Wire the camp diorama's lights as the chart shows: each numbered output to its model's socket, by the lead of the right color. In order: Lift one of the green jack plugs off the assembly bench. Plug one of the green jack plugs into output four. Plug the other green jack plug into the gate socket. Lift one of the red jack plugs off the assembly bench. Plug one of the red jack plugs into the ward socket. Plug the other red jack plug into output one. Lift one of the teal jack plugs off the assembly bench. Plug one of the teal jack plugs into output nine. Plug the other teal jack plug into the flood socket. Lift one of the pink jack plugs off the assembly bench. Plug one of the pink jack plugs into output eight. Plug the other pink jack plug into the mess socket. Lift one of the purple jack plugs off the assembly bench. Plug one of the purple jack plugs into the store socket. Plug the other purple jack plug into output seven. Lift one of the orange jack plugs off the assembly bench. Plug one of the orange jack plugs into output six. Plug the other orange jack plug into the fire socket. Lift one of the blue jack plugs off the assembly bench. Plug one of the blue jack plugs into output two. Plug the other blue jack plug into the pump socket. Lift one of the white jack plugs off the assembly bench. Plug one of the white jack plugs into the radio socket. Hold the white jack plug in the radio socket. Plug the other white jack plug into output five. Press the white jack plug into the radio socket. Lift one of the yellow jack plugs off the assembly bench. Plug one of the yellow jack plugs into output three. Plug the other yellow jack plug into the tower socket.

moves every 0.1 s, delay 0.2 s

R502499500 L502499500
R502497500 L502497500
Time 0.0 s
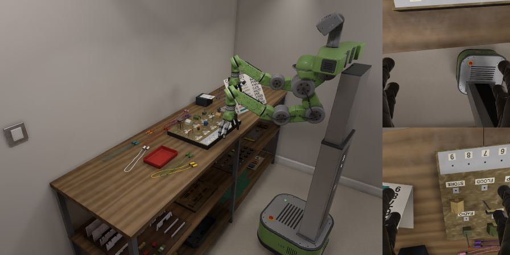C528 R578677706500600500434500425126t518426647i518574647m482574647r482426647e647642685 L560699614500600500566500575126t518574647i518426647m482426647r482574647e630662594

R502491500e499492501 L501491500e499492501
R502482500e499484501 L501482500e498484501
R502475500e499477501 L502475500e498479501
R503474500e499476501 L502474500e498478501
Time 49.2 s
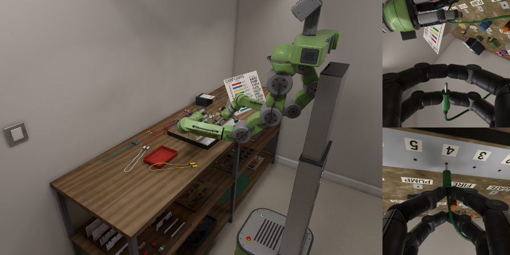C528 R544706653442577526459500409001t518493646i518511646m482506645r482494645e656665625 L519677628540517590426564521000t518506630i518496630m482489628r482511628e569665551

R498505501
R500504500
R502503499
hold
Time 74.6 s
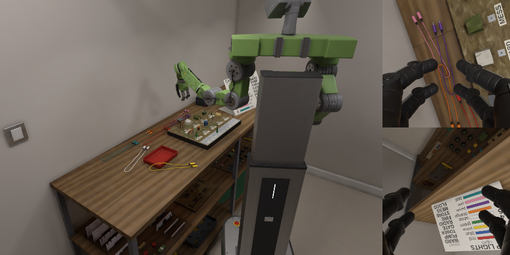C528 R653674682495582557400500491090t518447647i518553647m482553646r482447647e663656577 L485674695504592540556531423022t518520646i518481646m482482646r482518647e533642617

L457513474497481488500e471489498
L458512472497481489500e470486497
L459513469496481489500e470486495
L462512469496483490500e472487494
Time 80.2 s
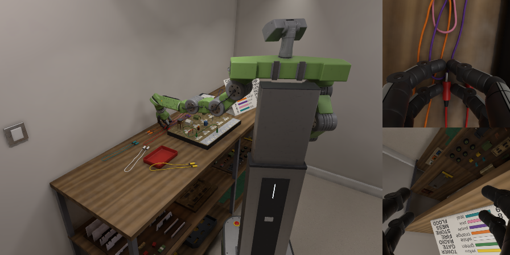C528 R653700681495582557400500491090t518447647i518553647m482553646r482447647e663682577 L455725687519592534587500451000t518507646i518492646m482489647r482513647e507658623

hold
Lt500495498i500507497m500509497r500492498
Lr500492498
hold
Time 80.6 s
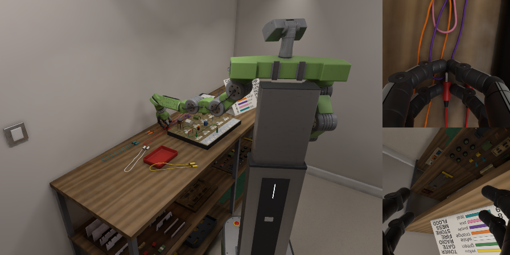C528 R653700681495582557400500491090t518447647i518553647m482553646r482447647e663682577 L455725687519592534587500451000t518506646i518494646m482490646r482512646e507658623

hold
L503505498
L503503499
L503502500
L503501503
L505501508
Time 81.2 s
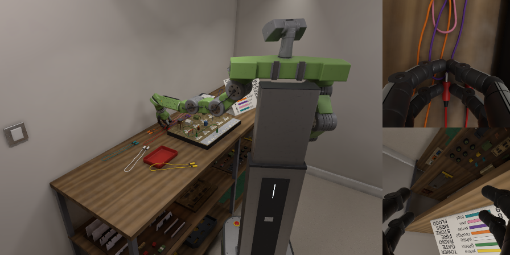C528 R653700681495582557400500491090t518447647i518553647m482553646r482447647e663682577 L455725687519592533587500451000t518506646i518493646m482490646r482512646e508658623

L506501513
L506501516
L506501516
L506501516
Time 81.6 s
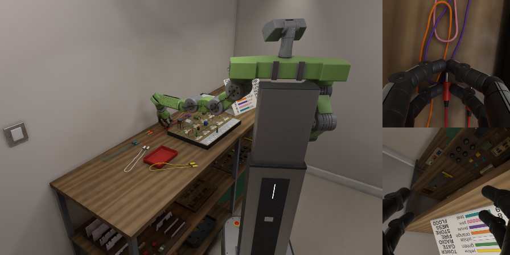C528 R653700681495582557400500491090t518447647i518553647m482553646r482447647e663682577 L457725691519592533587499451000t518506646i518493646m482490646r482512646e507656625

L506501515
L504501510
hold
L502501500
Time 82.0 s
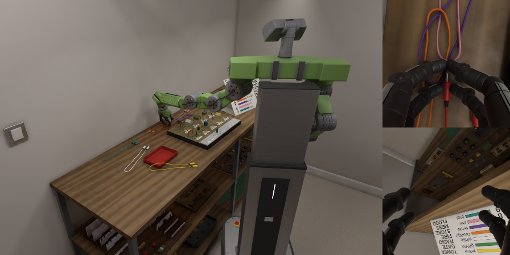C528 R653700681495582557400500491090t518447647i518553647m482553646r482447647e663682577 L458725697519592533587499451000t518506646i518493646m482490646r482512646e506653630

hold
hold
hold
Lt500500499i500502499m500503499r500496499
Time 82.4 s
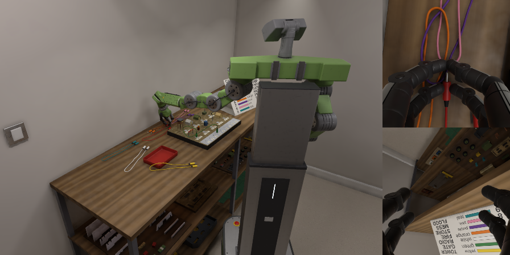C528 R653700681495582557400500491090t518447647i518553647m482553646r482447647e663682577 L458725698519592533587499451000t518506646i518493646m482490646r482512646e506652631

L502500499t500508500i500494500m500496500r500502500
Lt500512500i500488500m500491500r500506500
L501500499t500511500m500491500r500507500
Lm500491500r500508500
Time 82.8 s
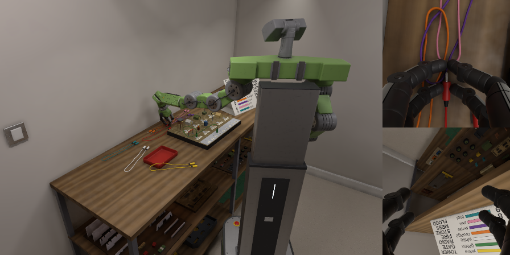C528 R653700682495582557400500491090t518447647i518553647m482553646r482447647e663682577 L458725698519592533587499451002t518510646i518492646m482489646r482513646e506653630

Lt500503500m500493501r500507501
Lm500494501r500506501
hold
hold
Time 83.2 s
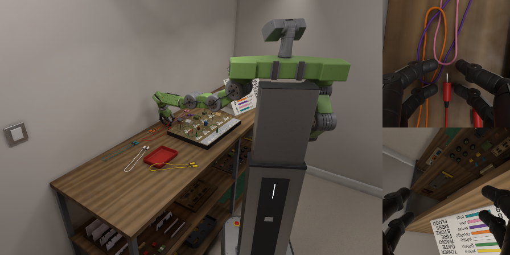C528 R653700682495582557400500491090t518447647i518553647m482553646r482447647e663682577 L458725698519592534587499451021t518519646i518482646m482481646r482519646e506653630

L501498499
L501492499m500498501r500502501
L501485498m500499501r500500501
L499479494501499500500m500502500r500498500
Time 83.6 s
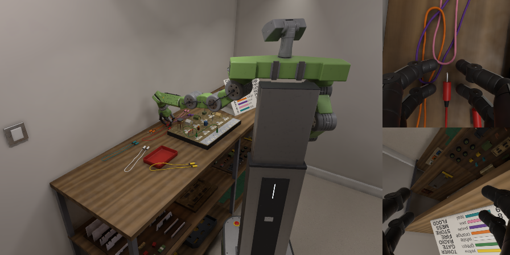C528 R653700682495582557400500491090t518447647i518553647m482553646r482447647e663682577 L458725698520592533587499451022t518519646i518482646m482478646r482522647e506653630

L497478486501497500500m500503499r500497499
L492477473500494500500e503509482
Re500501501 L488478465500492500500m500502500r500498500e503508479
L491486475500494499500
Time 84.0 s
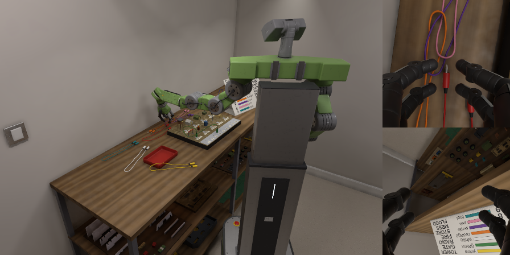C528 R653700682495582557400500491090t518447647i518553647m482553646r482447647e663682577 L457716694518592535589500454022t518519646i518482646m482479646r482520647e508653628

L498495490
hold
L501499500
hold
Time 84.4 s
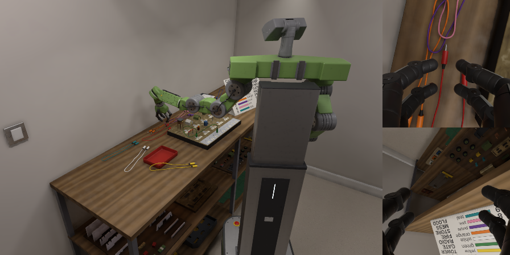C528 R653700681495582557400500491090t518447647i518553647m482553646r482447647e663682577 L454712686516592536592499460022t518519646i518482646m482481647r482519647e509655621

hold
hold
L501498498
hold
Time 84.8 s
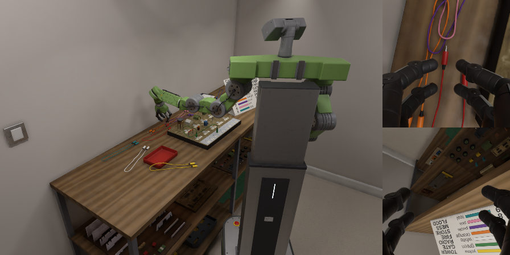C528 R653700682495582557400500491090t518447647i518553647m482553646r482447647e663682577 L454712686516592536592499460022t518519646i518482646m482481647r482519647e509655621

hold
hold
Lt500503501i500497501m500497501r500503501
Lt500516505i500484505m500484504r500516504
Lt500532505i500464505m500465504r500535504
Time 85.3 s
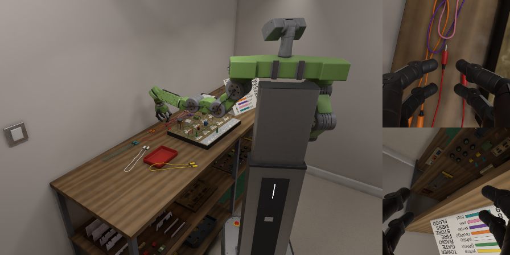C528 R653700682495582557400500491090t518447647i518553647m482553646r482447647e663682577 L454712686516592536592499460022t518519646i518481646m482481647r482519647e509655621

Lt500546500i500453500m500453500r500546500
Lt500539496i500459496m500460496r500541496
hold
Lt500510497
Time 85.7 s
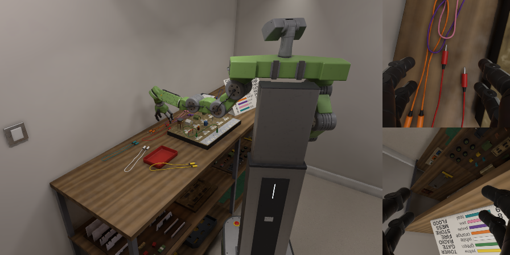C528 R653700682495582557400500491090t518447647i518553647m482553646r482447647e663682577 L454712686516592536592499460099t518558651i518443651m482443651r482557651e509655621

hold
Li500499499
Lm500499500
Lt500491500i500505500m500505500r500495500
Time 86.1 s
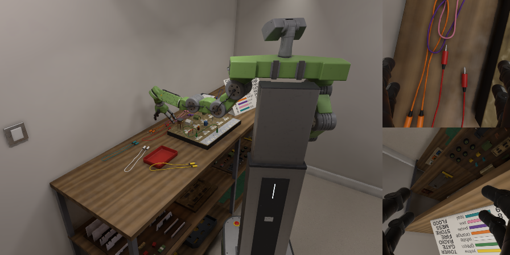C528 R653700682495582557400500491090t518447647i518553647m482553646r482447647e663682577 L454712686516592536592499460126t518574647i518426647m482427647r482574647e509655621

Lt500487500i500511500m500511500r500489500
Li500511500m500511500r500489500
Lt500492499i500510499m500510499r500490499
Lt500494499i500510499m500510499r500490499
